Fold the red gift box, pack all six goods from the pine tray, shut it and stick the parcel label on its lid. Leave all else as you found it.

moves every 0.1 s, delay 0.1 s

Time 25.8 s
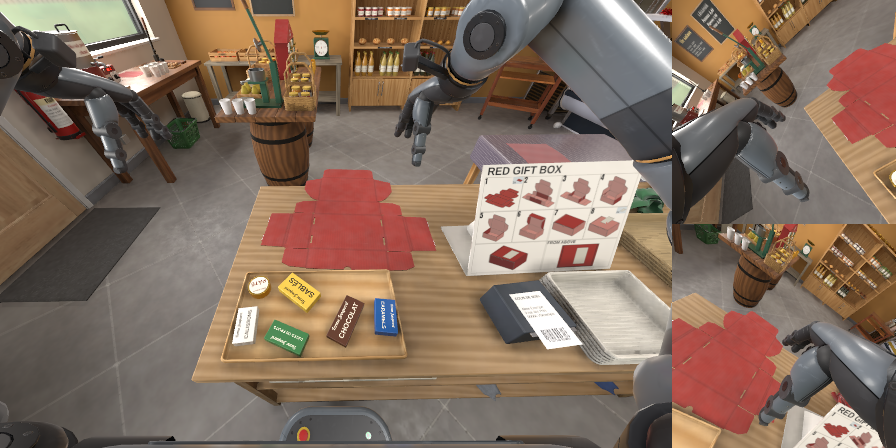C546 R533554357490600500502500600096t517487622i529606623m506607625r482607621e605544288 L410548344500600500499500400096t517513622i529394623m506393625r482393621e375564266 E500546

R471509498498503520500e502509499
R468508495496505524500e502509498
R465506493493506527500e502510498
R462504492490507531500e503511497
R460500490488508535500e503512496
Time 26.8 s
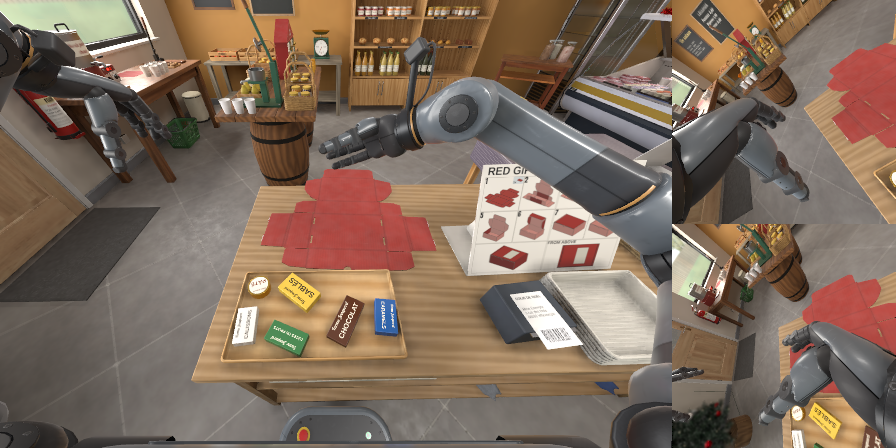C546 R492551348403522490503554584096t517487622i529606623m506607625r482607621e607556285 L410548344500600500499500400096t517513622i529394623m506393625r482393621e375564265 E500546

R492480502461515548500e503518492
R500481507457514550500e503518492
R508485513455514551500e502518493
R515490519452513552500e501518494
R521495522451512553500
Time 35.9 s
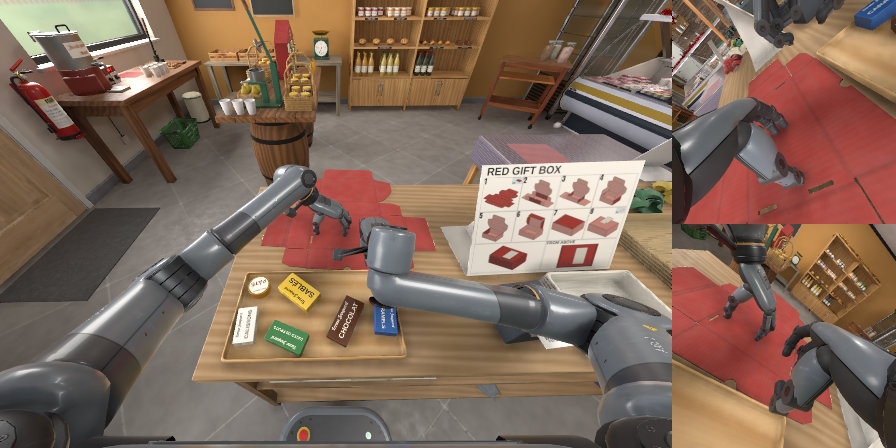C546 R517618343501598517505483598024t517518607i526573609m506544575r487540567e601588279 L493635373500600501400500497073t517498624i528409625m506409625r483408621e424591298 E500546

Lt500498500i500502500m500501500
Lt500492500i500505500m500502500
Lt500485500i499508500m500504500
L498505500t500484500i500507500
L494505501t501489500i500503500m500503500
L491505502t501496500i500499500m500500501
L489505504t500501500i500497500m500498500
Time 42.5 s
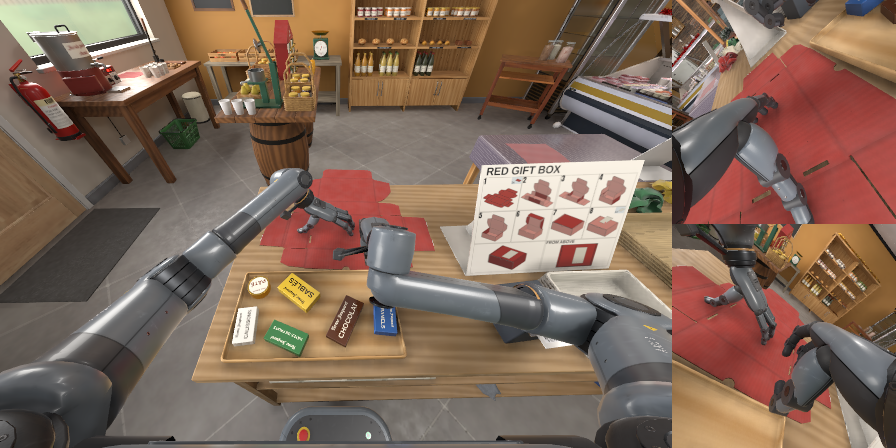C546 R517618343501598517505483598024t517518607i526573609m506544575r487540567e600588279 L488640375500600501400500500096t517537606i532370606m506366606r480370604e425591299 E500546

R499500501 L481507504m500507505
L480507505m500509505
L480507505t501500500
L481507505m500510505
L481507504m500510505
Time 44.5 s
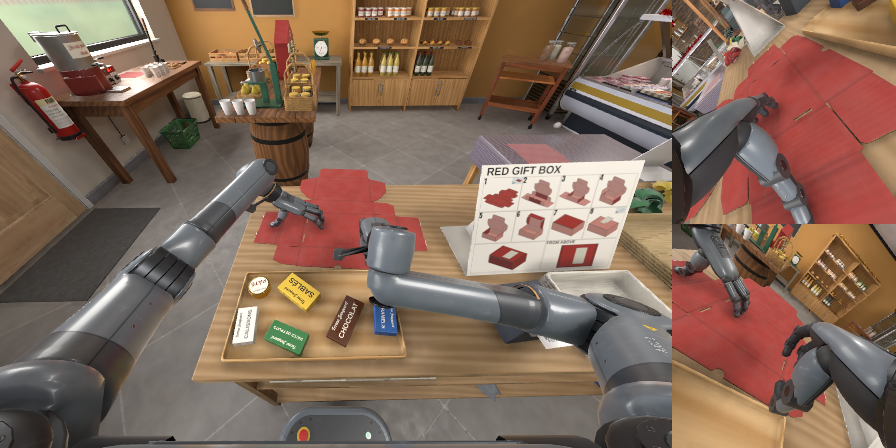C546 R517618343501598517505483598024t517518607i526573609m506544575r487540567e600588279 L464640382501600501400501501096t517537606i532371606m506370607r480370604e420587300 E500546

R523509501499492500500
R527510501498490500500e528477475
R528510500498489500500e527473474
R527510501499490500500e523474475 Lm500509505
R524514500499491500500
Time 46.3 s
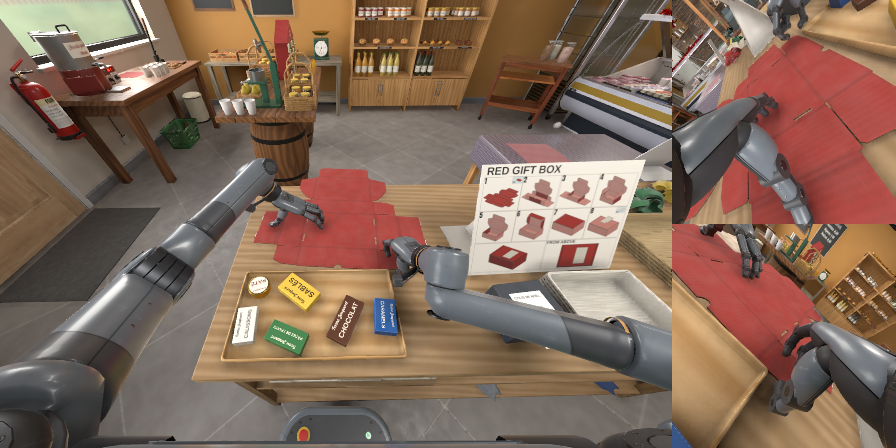C546 R538636342497599514479486597024t517518607i526573609m506544575r487540567e617577258 L463640382501600501400501501096t517537606i532371606m506369608r480370604e420586300 E500546

hold
Lt501500499
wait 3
R500503501 Lt500501499
R500505501
R499504501
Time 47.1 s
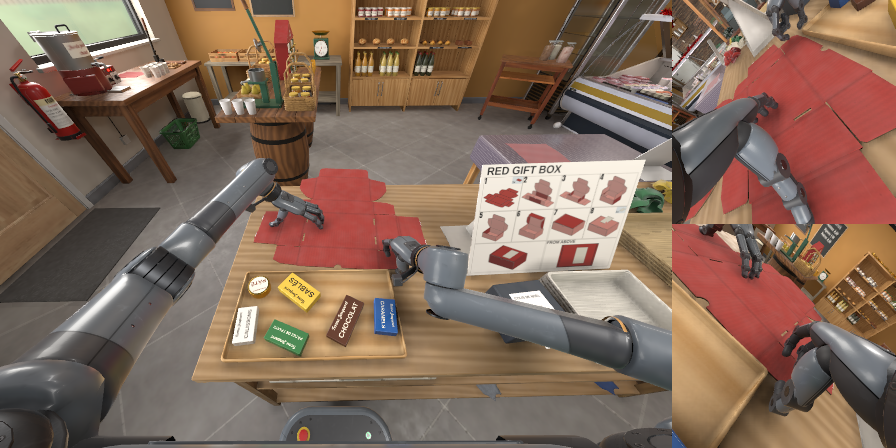C546 R538637342497599514479486597024t517518607i526573609m506544575r487540567e617578258 L463640382501600501400501501096t517537606i532371606m506369607r480370604e420586300 E500546

R499503501
hold
R500502501
hold
R500502501
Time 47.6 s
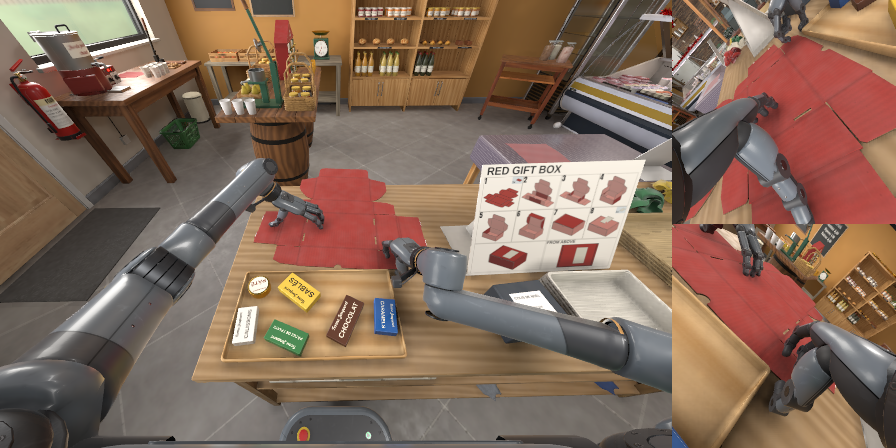C546 R538638342497599514479486597024t517518607i526573609m506544575r487540567e617578258 L463640382501600501400501501096t517537606i532371606m506369607r480370604e420586300 E500546

hold
R499502501
hold
hold
hold
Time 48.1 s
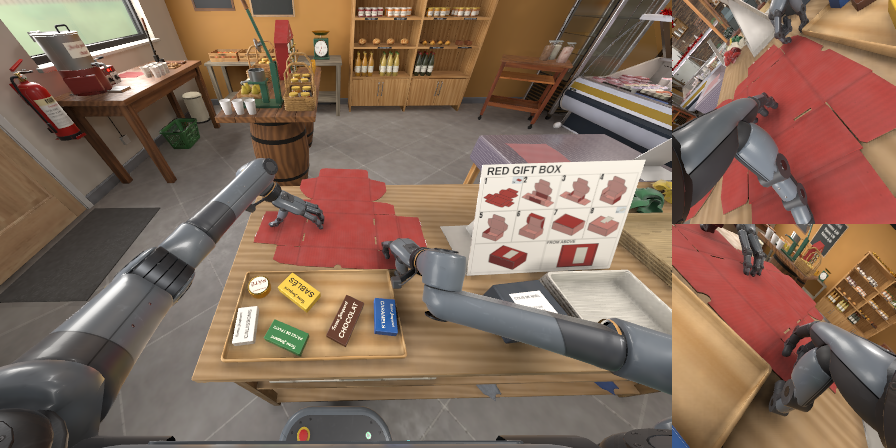C546 R538639342497599514479486597024t517518607i526573609m506544575r487540567e617579258 L463640382501600501400501501096t517537606i532371606m506369607r480370604e420586300 E500546

hold
R500502502499500500500
R500503502
hold
R500502501
hold
R500502502
R499502504t500500501
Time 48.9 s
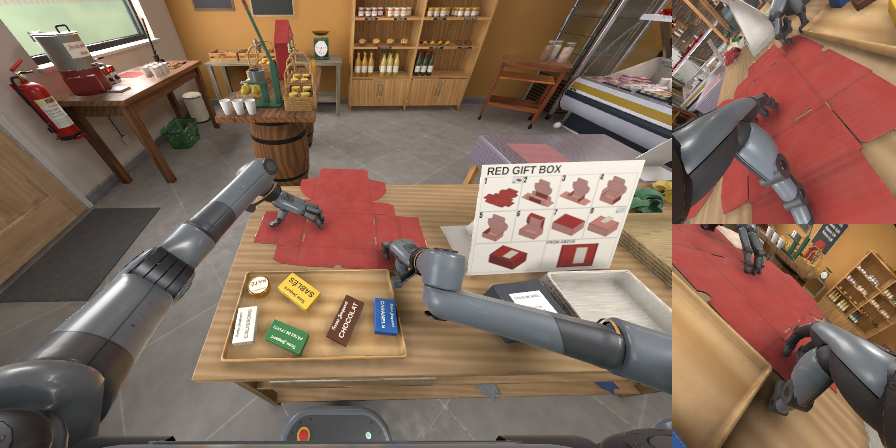C546 R538640342497599513479486597023t517519607i526573609m506544575r487540567e617579258 L463640382501600501400501501096t517537606i532371606m506369607r480370604e420586300 E500546

R499502506
R499502506
R498502507
R498502507
R499502506
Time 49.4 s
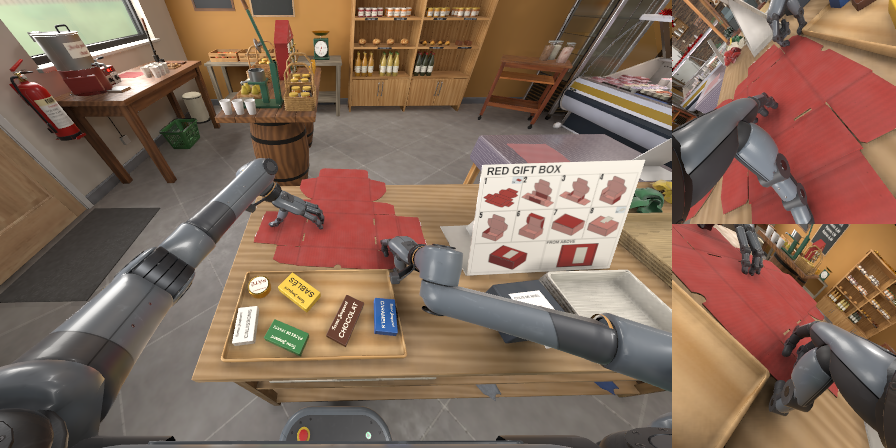C546 R537639345497599513479486597024t517518608i526573609m506544575r487540567e616580260 L463640382501600501400501500096t517537606i532371606m506369607r480370604e420586300 E500546

R499502507t500501500
R498502508 L498508500499500503500
R498502508 L498508500t499500500
R499501508t499502500
R499501508 Lm500507504
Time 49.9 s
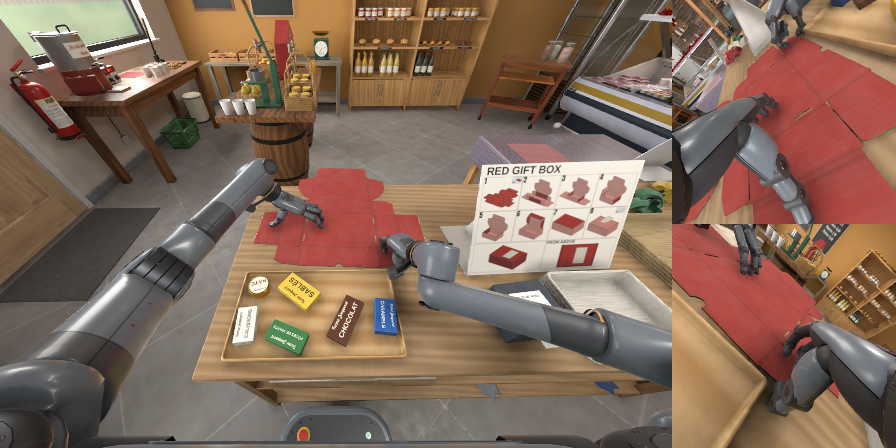C546 R537639347498599513479487597024t517518608i526573609m506544575r487540567e615580262 L463640383501600501400501500096t517537606i532371606m506370607r480370604e420586300 E500546

R498502508
R498502508t500503499 Lm500506504
R499501508
R499501508t501503499
R498501508t501503499
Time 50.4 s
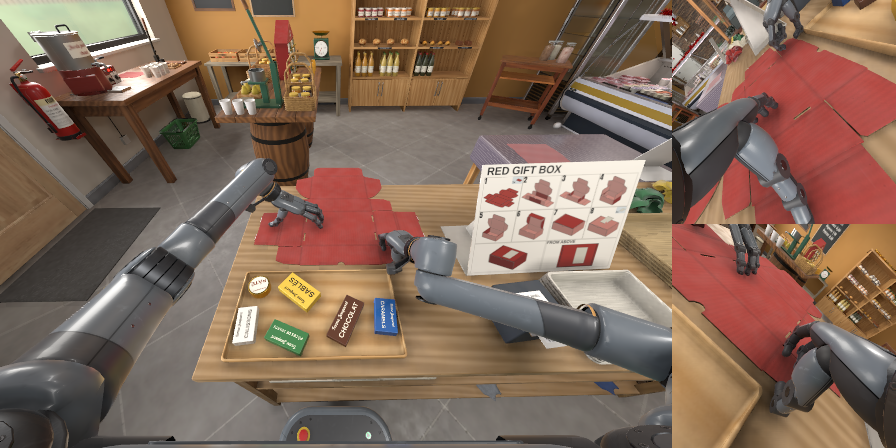C546 R537639350498599513479487597024t516518608i526573609m506544575r487540567e614581264 L463640383501600501400501499096t517537606i532371606m506370607r480370604e420586300 E500546

R498501507 Lm500505504
R498501506t501504499
Lt499500500
hold
R499501503
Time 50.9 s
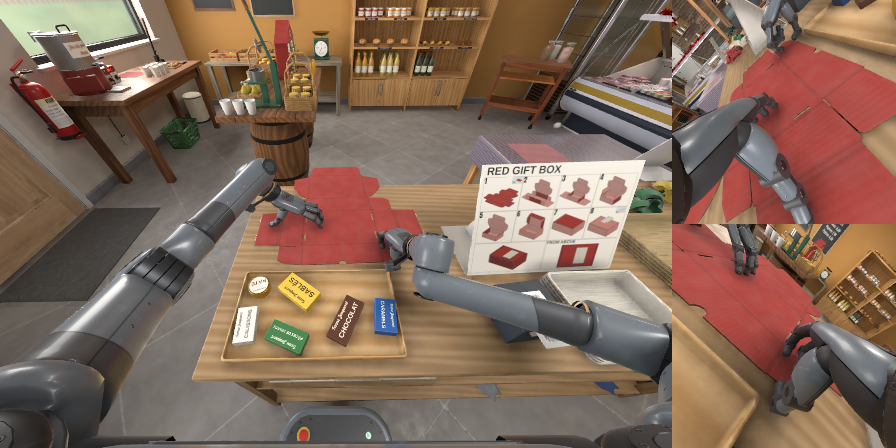C546 R536639352498599513479487597024t517518608i526573609m506544575r487540567e613582265 L463640383501600501400501499096t517537606i532371606m506369608r480370604e419587300 E500546

hold
Rt501504499
Lm500505504
R498501503
R495501502
R493500502
R493500502 Lm500505503
R494500502t502503499
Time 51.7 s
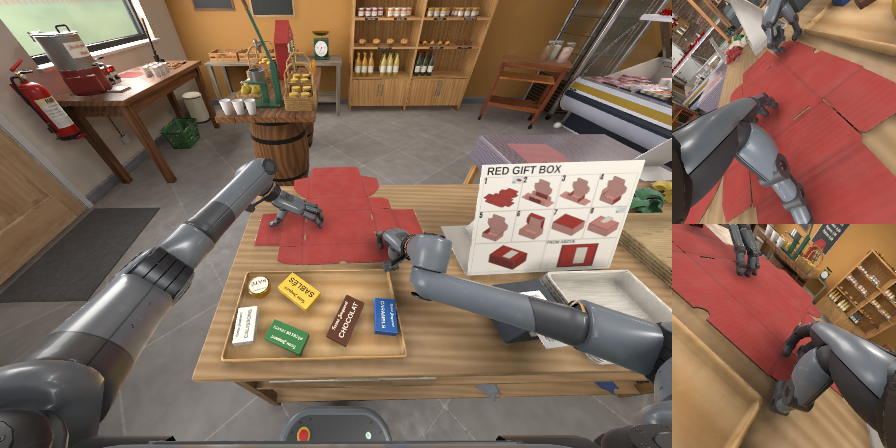C546 R535639352498599513479487597023t517519607i526573609m506544575r487540567e612583266 L463640383501600501400501499096t516537606i532371606m506369608r480370604e419587300 E500546

R495500502
R495500503
R496499503t501503500
R498498503
R498496503 Lt500500499
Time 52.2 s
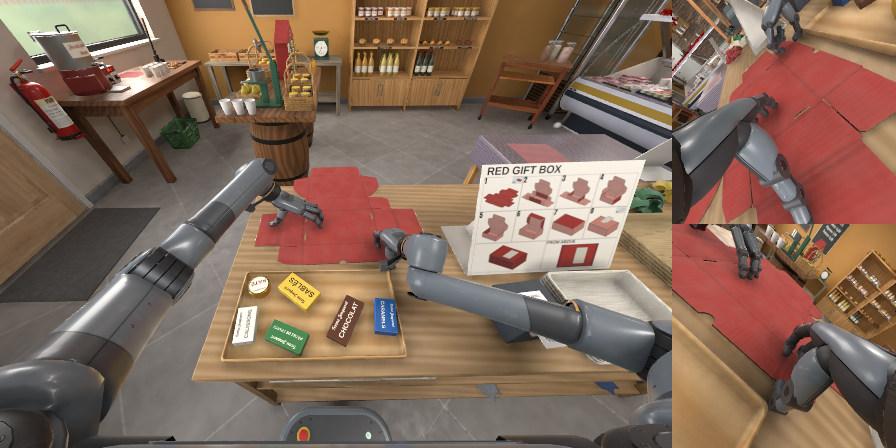C546 R533639352498599513479487597023t518519608i526573609m506544575r487540567e611584267 L463640383501600501400501499096t516537606i532371606m506369607r480370604e419586300 E500546

R499495503
R499495503
R499494503 Lm500505503
R499495502t499499500
R499495503t499497500
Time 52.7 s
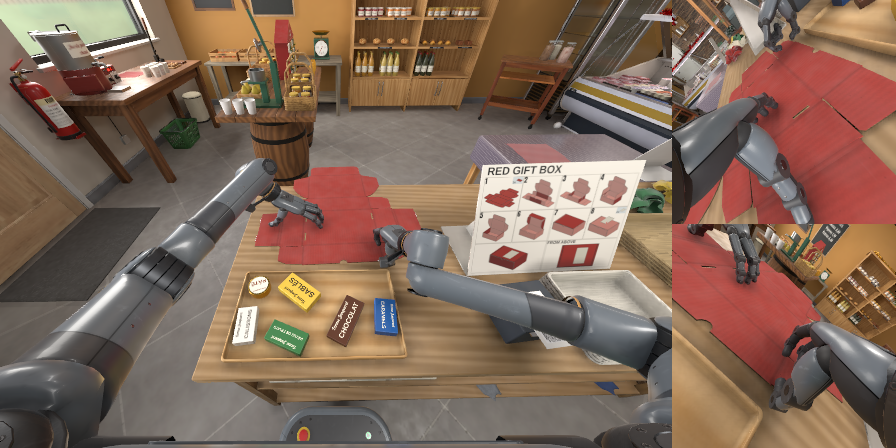C546 R533636353497599513479486597020t518522607i526573609m506544575r487540567e611583267 L463640382501600501400501499096t517537606i532371606m506369607r480370604e420586300 E500546

R500495503 Lt500501499
R500495503
R500496503
R500496503 Lm500505504
R500495503
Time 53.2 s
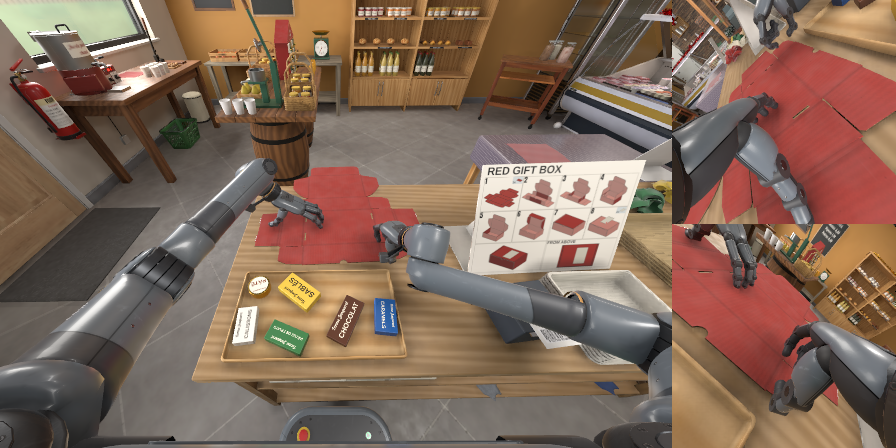C546 R533634354497599513479486597023t518519607i526573609m506544575r487540567e611582268 L463640382501600501400501499096t517537606i532371606m506369607r480370604e420586300 E500546

R499496503
R499497502
R500498502
hold
hold
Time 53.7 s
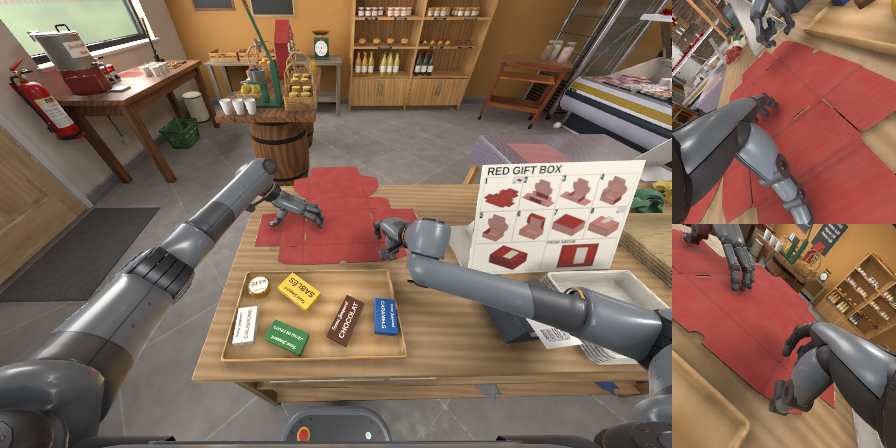C546 R532631355497599513479486597023t518519607i526573609m506544575r487540567e612581269 L463640382501600501400501499096t517537606i532371606m506369607r480370604e420586300 E500546

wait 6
R500501500
hold
hold
hold
hold
L499510498
L499511498
hold
L499512499m500506504
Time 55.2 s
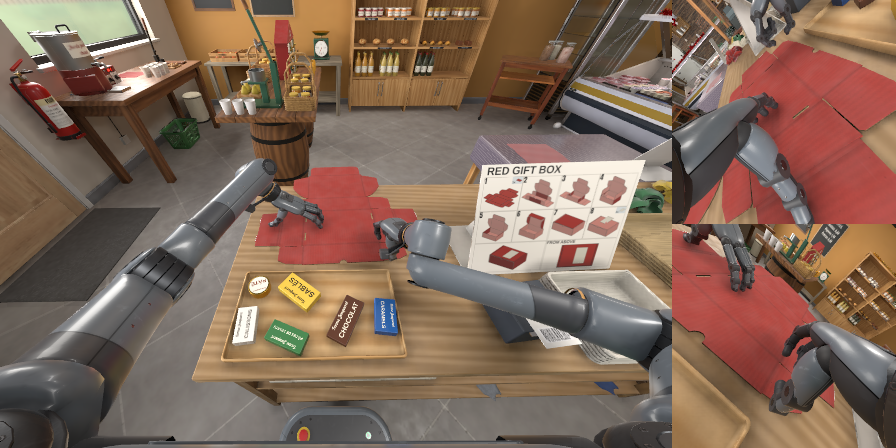C546 R533632355497599514479486597023t518519607i526573609m506544575r487540567e612581269 L463640383501600501400501499096t517537606i532371606m506369607r480370604e420587300 E500546

hold
L499512498
hold
R500501502
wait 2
R501503499500501500500
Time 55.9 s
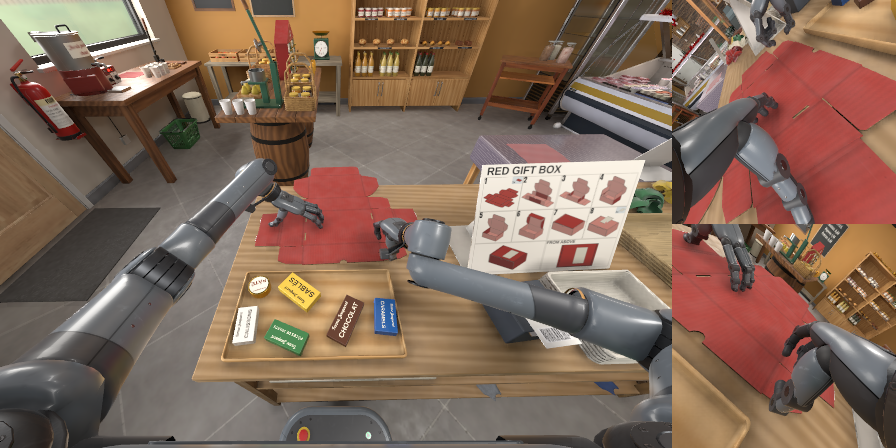C546 R533632355497599514479486597023t518519607i526573609m506544575r487540567e612581269 L463640383501600502400501499096t517537606i532371606m506369607r480370604e420587300 E500546

R502505496 L499513498
R504508493500501500500
R505510493500502500500
R503512496
R501513499
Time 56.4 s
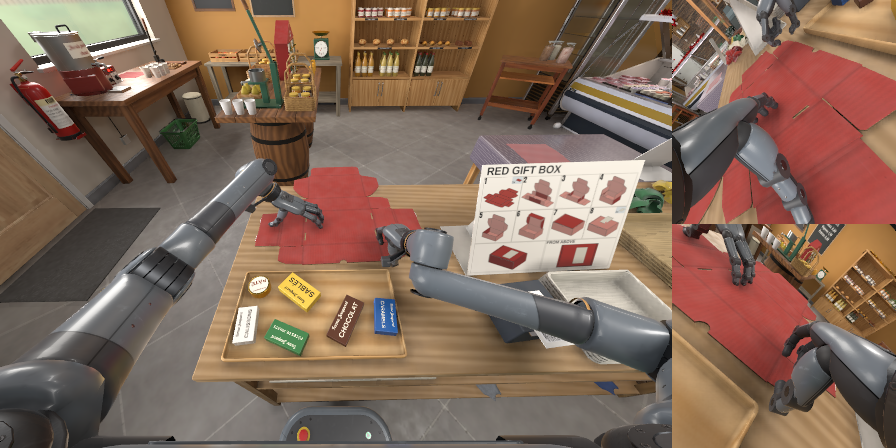C546 R534635351498599514482486597023t518519607i526573609m506544575r487540567e613582266 L463640383501600502400501499096t517537606i532371606m506369607r480370604e420587300 E500546

R500511500 Lt499500500m500506505
R500508500
R500505501500500500500
hold
hold
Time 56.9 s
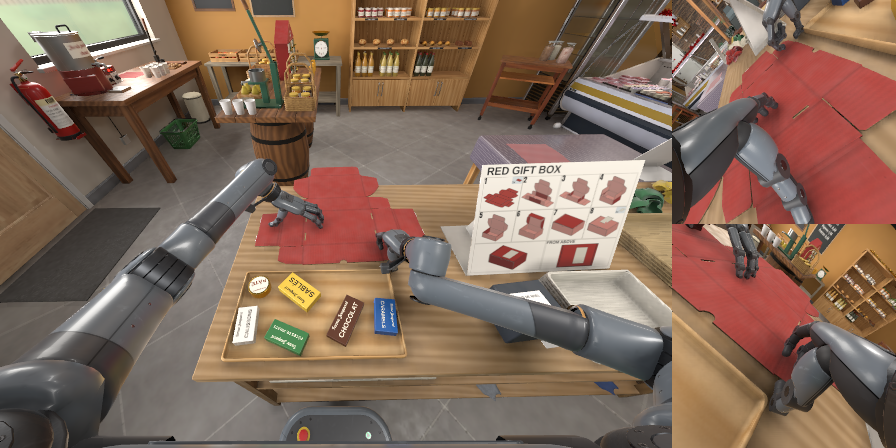C546 R534639351498599514482485597023t518519607i526573609m506544575r487540567e612584265 L463640383501600502400501499096t517537606i532371606m506369607r480370604e420587300 E500546

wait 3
R500501503
Re500497502
Lt500499500m500507505
hold
hold
R500503502
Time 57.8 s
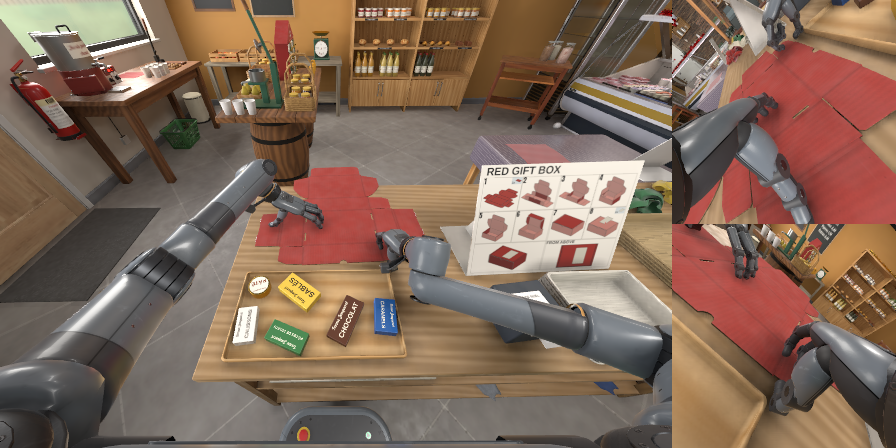C546 R534639351498599515482485597023t518519607i526573609m506544575r487540567e612584265 L463640383501600502400501499096t517537606i532371606m506369607r480370604e420587300 E500546

R500504502
R500505503
R500504504
R500503504
R500503505
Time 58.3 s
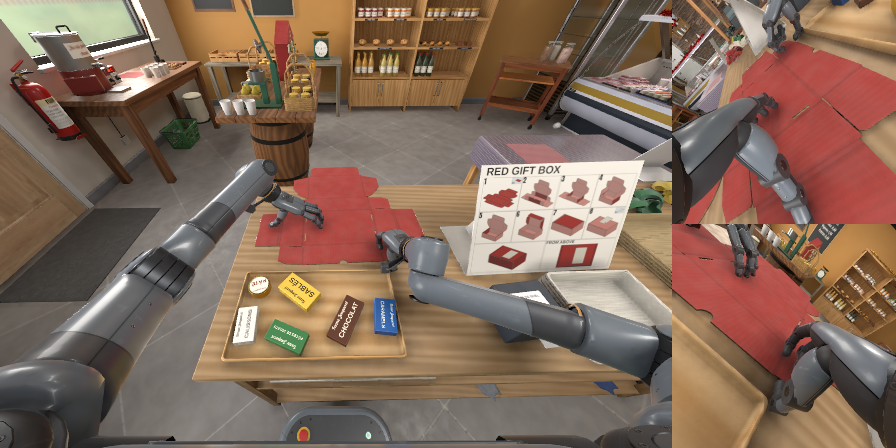C546 R534640352498599514482485597023t518519607i526573609m506544575r487540567e612584266 L463640383501600502400501499096t517537606i532371606m506369607r480370604e420587300 E500546

R500503505
R500502506
R500502506t499500501
R500503505
R500503505 Lt501499500
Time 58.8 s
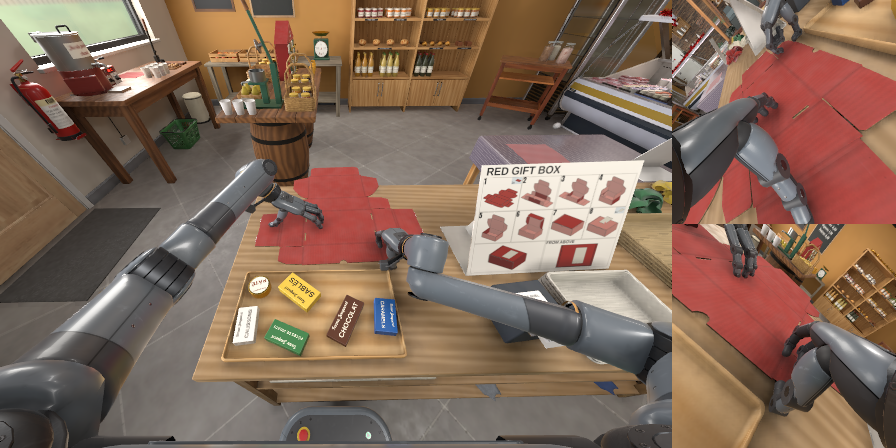C546 R534640353498599514482486597024t517518608i526573609m506544575r487540567e611584267 L463640383501600502400501499096t517537606i532371606m506369607r480370604e420587300 E500546

R500503505
R500502505
Rt499502500
hold
Rt500503499
hold
Rt500504499
Rt500504499
Lm500508505
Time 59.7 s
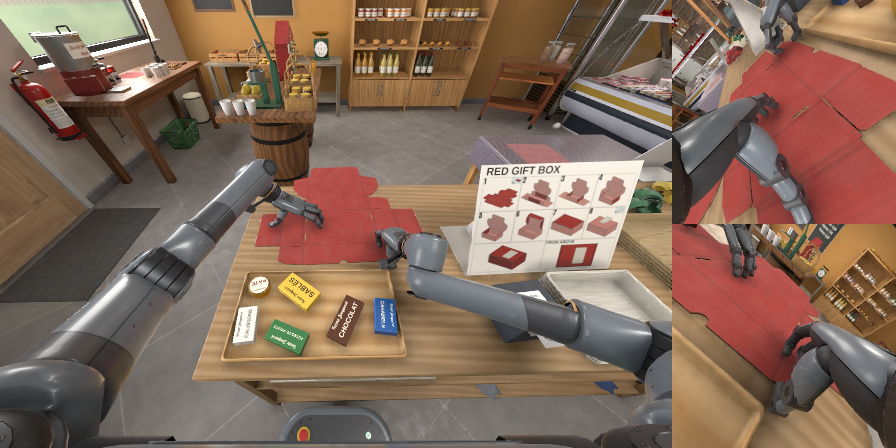C546 R534640354498599514482486597025t517517608i526573609m506544575r487540567e611584267 L463640383501600502400501499096t517537606i532371606m506369607r480370604e420587300 E500546

R500501503t500505498
hold
R500500503
R500499504
R500498504t500504499
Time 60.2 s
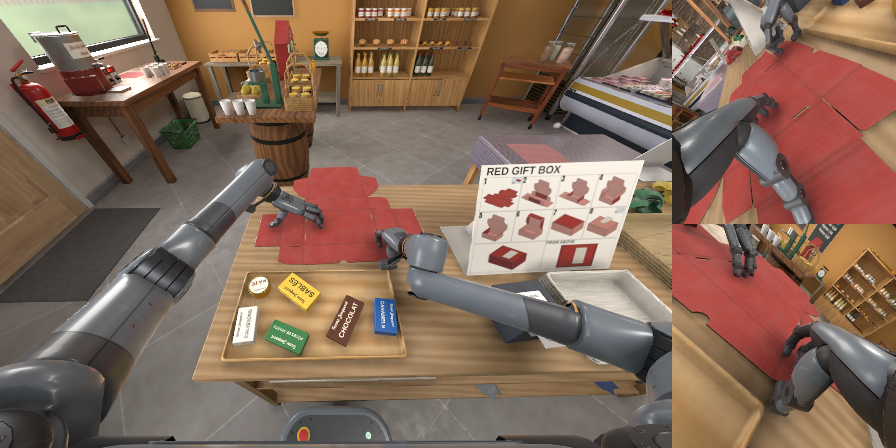C546 R534639353498599514482486597024t517518607i526573609m506544575r487540567e611584267 L463640383501600502400501499096t517537606i532371606m506369607r480370604e420587300 E500546

R500497503
R499497503 Lt499499501m500508506
R499497504t501504499
R499496504
R500496503
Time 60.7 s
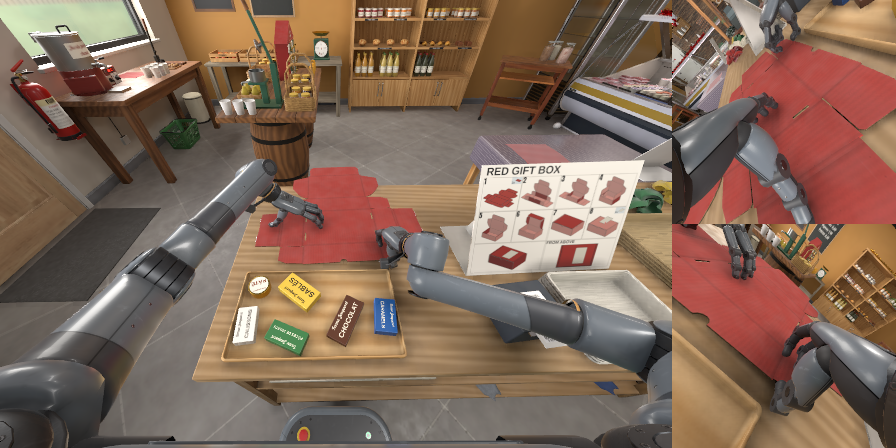C546 R534638353498599514482486597023t517519608i526573609m506544575r487540567e611584267 L463640383501600502400501499096t517537606i532371606m506369608r480370604e420587300 E500546

R500497503
R500498503t500501500
R500498503t500497501 Lm500508505
hold
R499501503
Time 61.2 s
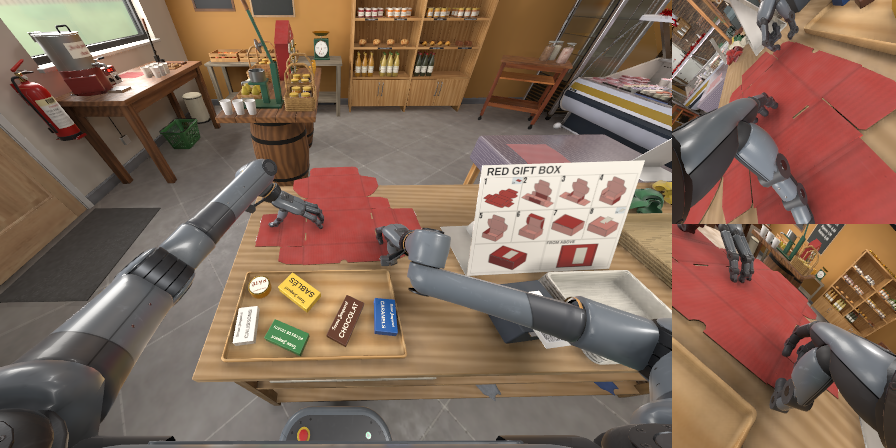C546 R534636354498599515482485597021t518521607i526573609m506544575r487540567e612583267 L463640383501600502400501499096t517537606i532371606m506369608r480370604e420587300 E500546

R499501503
R500501503 Lt499499501
hold
R500501503
hold
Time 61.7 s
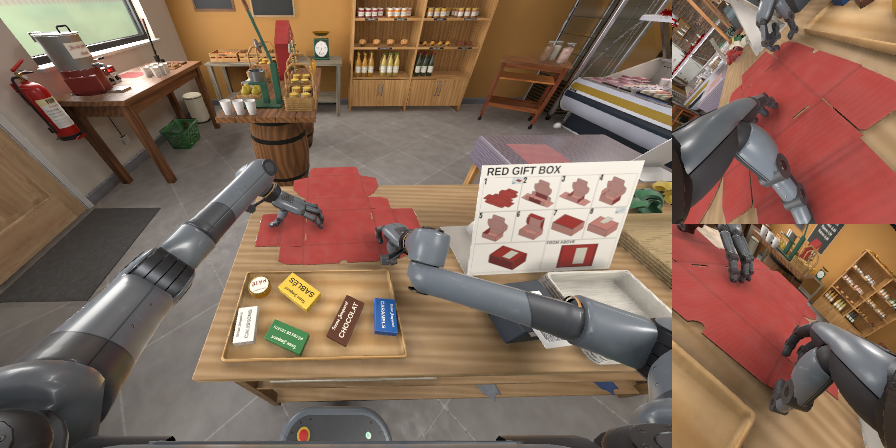C546 R534636354498599514482485597023t518519608i526573609m506544575r487540567e611583267 L463640383501600502400501499096t517537606i532371606m506369608r480370604e420587300 E500546

hold
hold
R499502500500497500500
R498502498500493500500
R498502497501489500500
R498502496501487500500 Lt498499501
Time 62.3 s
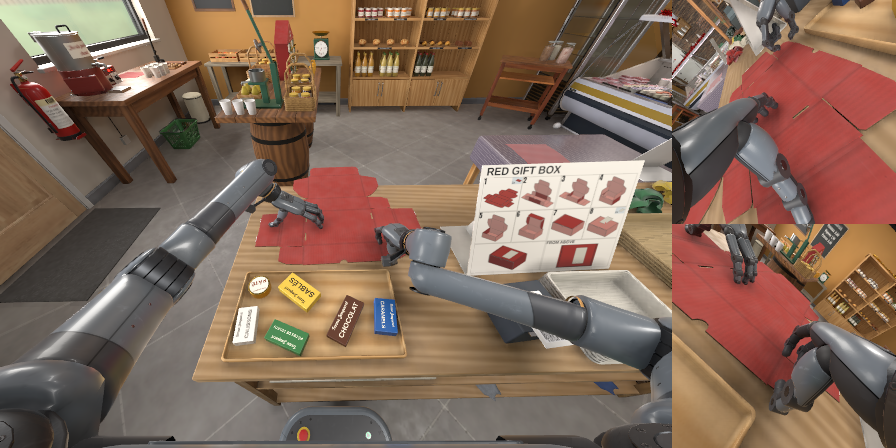C546 R534636354497599515477485596023t518519608i526573609m506544575r487540567e612582267 L463640383501600502400501499096t517537606i532371606m506369608r480370604e420587300 E500546

R498502496501487501500
R498502496501486501500 Lm500508504
R498503496500486500500
R498503497501487501500
R498503498501487501500 Lm500508505
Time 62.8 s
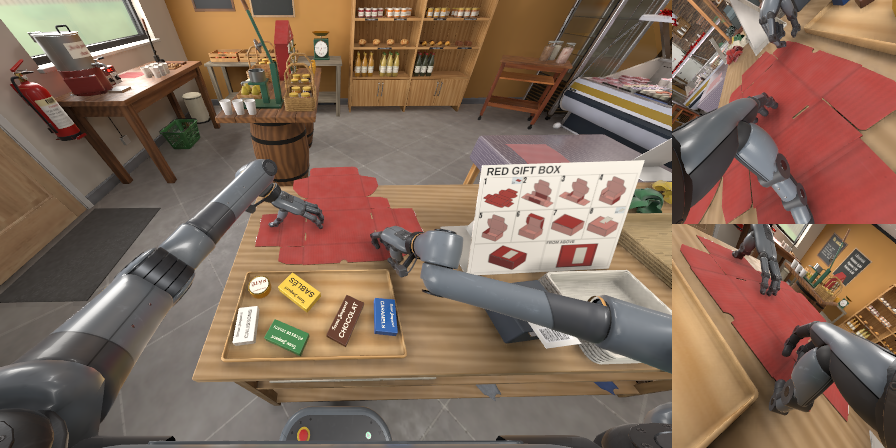C546 R532637351493599516453483587023t518519608i526573609m506544575r487540567e615576265 L463640383501600502400501499096t517537606i532371606m506369607r480370604e420587300 E500546

R498505498501487501500 Lt499499501
R497505499501488502500
R498505500501490501500
R499505501 Lm500508506
R499505501
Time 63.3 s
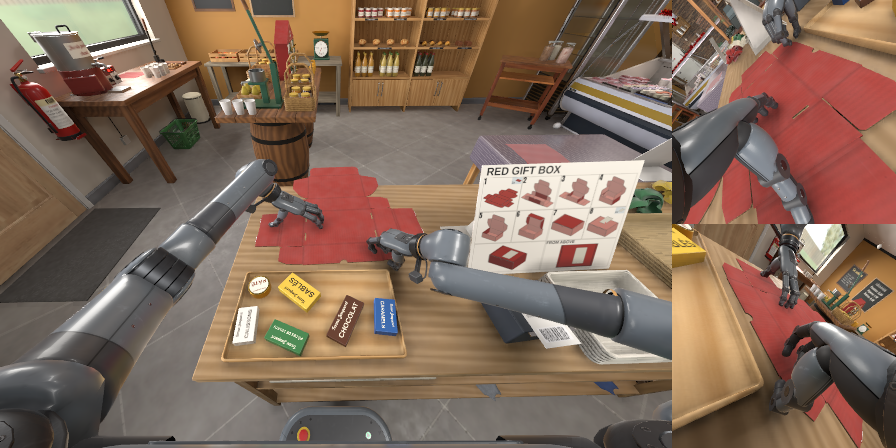C546 R531639349487598516435479573023t518519608i526573609m506544575r487540567e617571266 L463640383501600502400501499096t517537606i532371606m506369607r480370604e420587300 E500546

hold
R500503502
Rt500499500 Lm500509506
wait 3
R500502503t499499501
hold
R500503504
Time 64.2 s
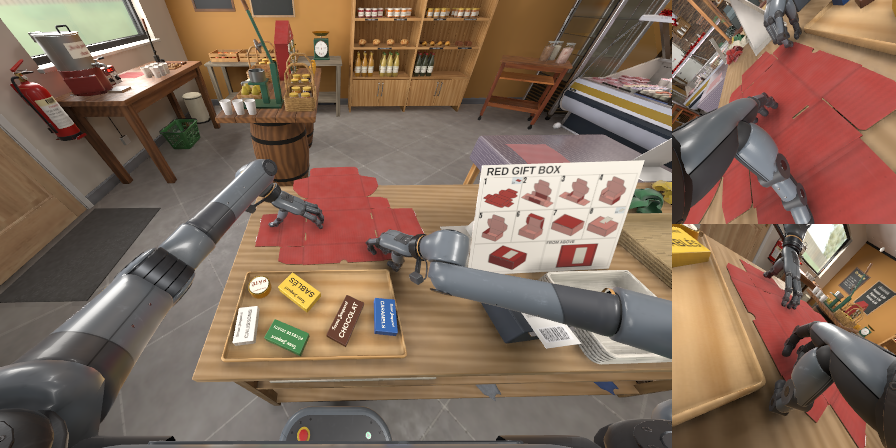C546 R531639349487598516434479572023t518519607i526573609m506544575r487540567e616571266 L463640383501600502400501499096t517537606i532371606m506369607r480370604e420587300 E500546

hold
R500502501
Lt500499501
hold
Rt500499501
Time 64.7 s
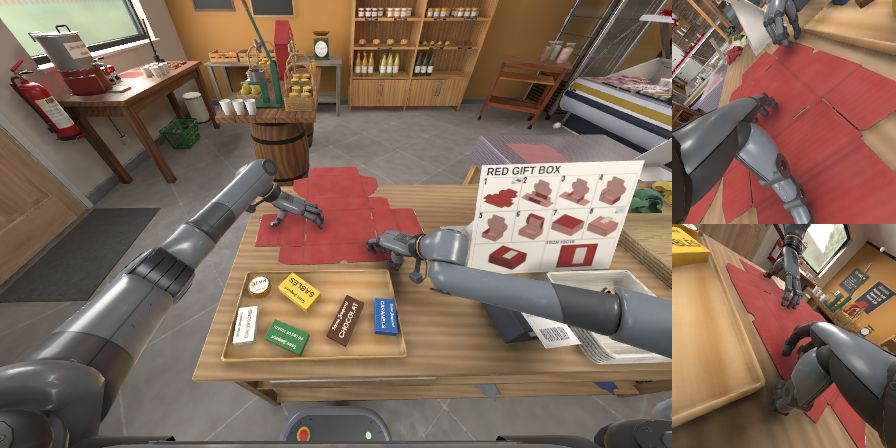C546 R531639349487598516434479572023t517519608i526573609m506544575r487540567e616571266 L463640383501600502400501499096t517537606i532371606m506369607r480370604e420587300 E500546

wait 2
R500503503
R500502504
R500502504
R500502505
Lt499498501
R500502504
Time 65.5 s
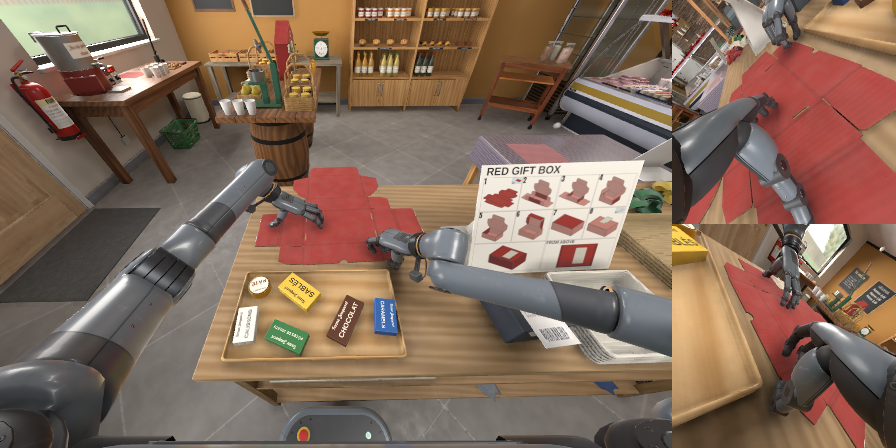C546 R531639350487598516434479573024t517518608i526573609m506544575r487540567e616571267 L463640383501600502400501499096t517537606i532371606m506369607r480370604e420587300 E500546

hold
R500502503
R500502503
Rt500501500
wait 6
Rt500500499
hold
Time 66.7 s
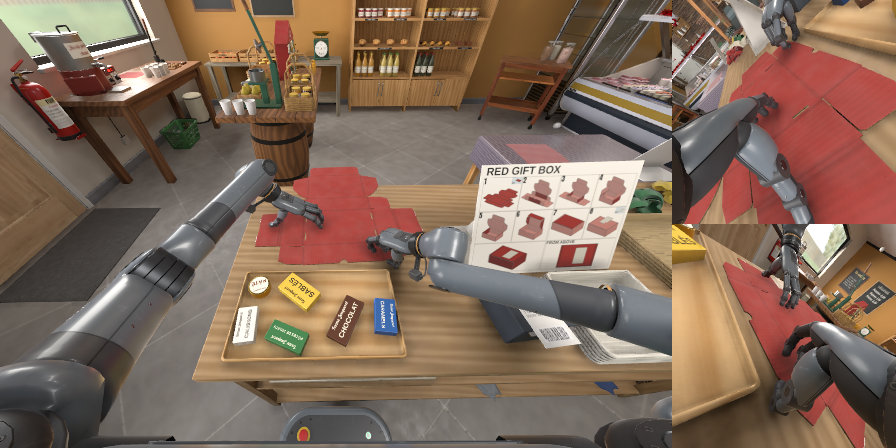C546 R531639350487598516434479572023t517519607i526573609m506544575r487540567e616571267 L463640383501600502400501499096t517537606i532371606m506369607r480370604e420587300 E500546

Lm500510505
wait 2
R499501503 Lt500498502m500509506
R499502504
R500502504
Rt500500501
R501502504
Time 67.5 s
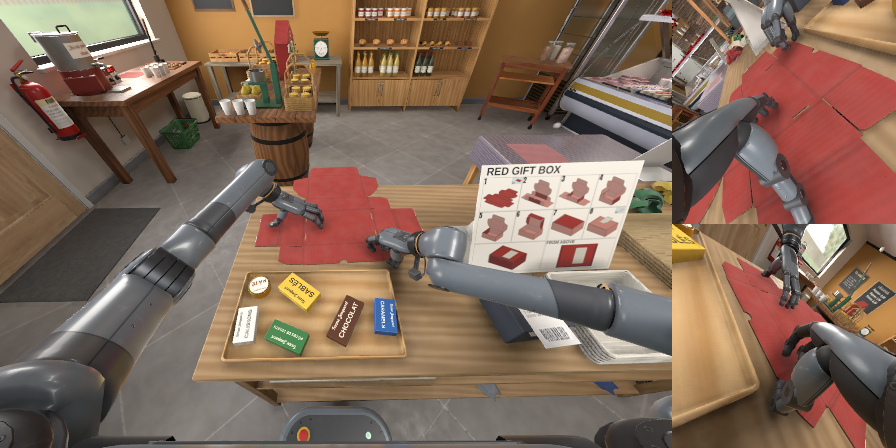C546 R530639351487598516434479572023t518518607i526573609m506544575r487540567e616571268 L463640383501600502400501499096t517537606i532371606m506369607r480370604e420587300 E500546

R500502504
R500502504
hold
Rt498501500
hold
Lm500510506
Rt497501500
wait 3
R501501505t497502500
hold
R500500505
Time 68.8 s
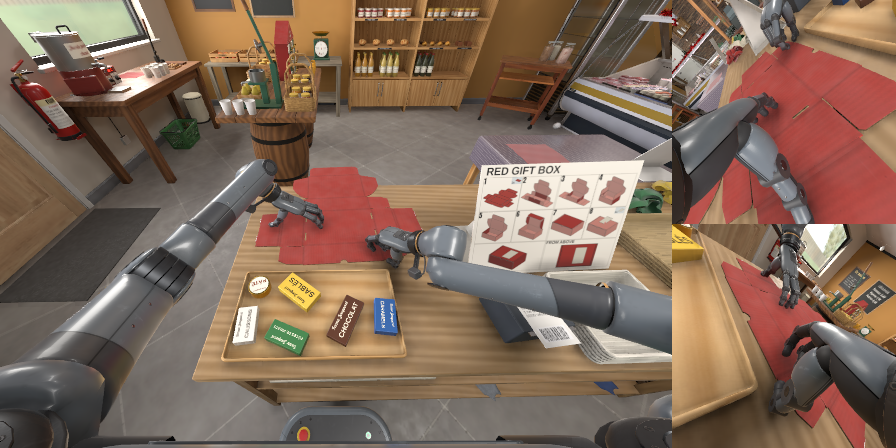C546 R531639352487598516434479573024t517518608i526573609m506544575r487540567e616571268 L463640383501600502400501499096t517537606i532371606m506369607r480370604e420587300 E500546

R500499504
R500498504t498503499
R500497504
R500496505
hold
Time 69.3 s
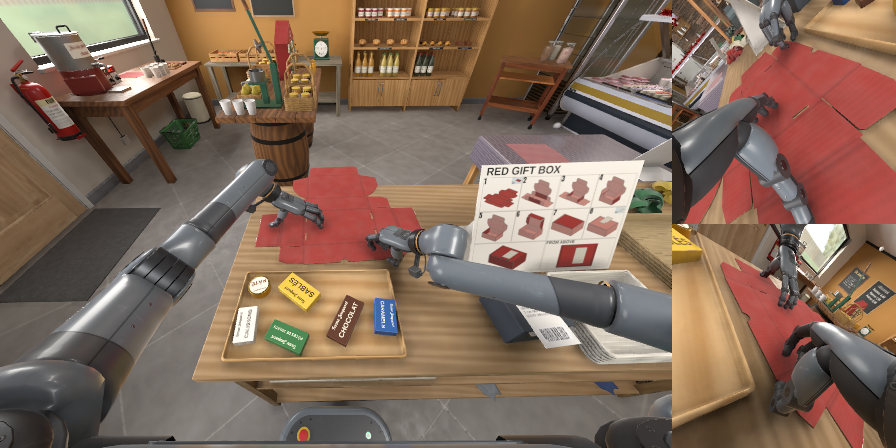C546 R531638352487598516434479573024t517518608i526573609m506544575r487540567e616570268 L463640383501600502400501499096t517537606i532371606m506369607r480370604e420587300 E500546

R499498504500499500500t499503498 Lt499498502
hold
Lt498497502
Rt501500500
Rt501499501
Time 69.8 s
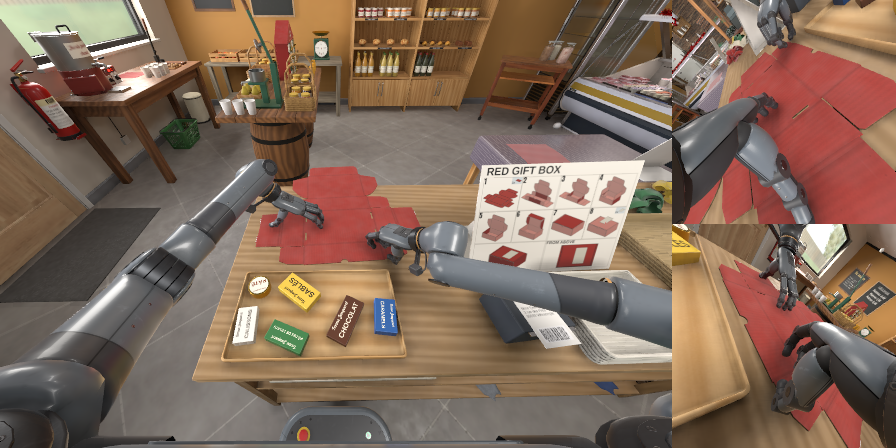C546 R531637353487598516434479572022t516520607i526573609m506544575r487540567e616569269 L463640383501600502400501499096t517537606i532371606m506369607r480370604e420587300 E500546

Rt501498501
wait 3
Lm500510507
R499502501 Lt498497502
hold
Lm500510506
hold
Lt498497502
R500500502t500497500i500503500 L498512498
R501491504t500492506i500509506 L497502498
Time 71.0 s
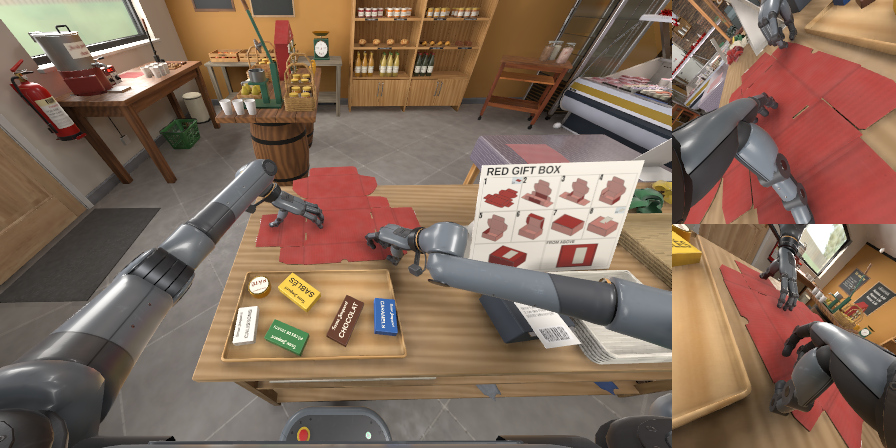C546 R530637352487598516434479572023t517519607i526573609m506544575r487540567e616570269 L463640383501600502400501499096t517537606i532371606m506369608r480370604e420587300 E500546

R503481507499501500500t500487512i501514513 L494491497
R507480511498504499500t500484515i501513515 L485482494499500501500t499499501
R511484516496508498500t500482510i501515509 L476477489500498498500t501502499m500500499
R515490520495511498500t500483503i501516502 L467481482500496495500m500493495
R517495522495513497500t500488499i501513499 L461487478500496493500m500492494
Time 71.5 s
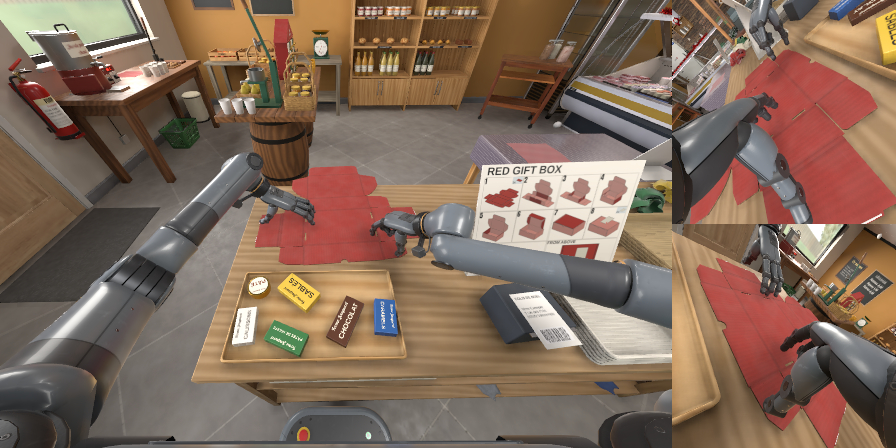C546 R535629358490599513440484578056t516497624i528595625m506544575r487540567e616563270 L456632378502600501400503497096t516536607i532371606m506377612r480370604e412587296 E500546

R517497523494514497500 L459490478500495492500t501501499m500494496
R516496523494514497500 L460490479500495492500
R517497523494513497500 L461491479500495492500
R518498524494513497500t501499500 L460491478500495492500
R519497524495513496500 L460493478500495491500
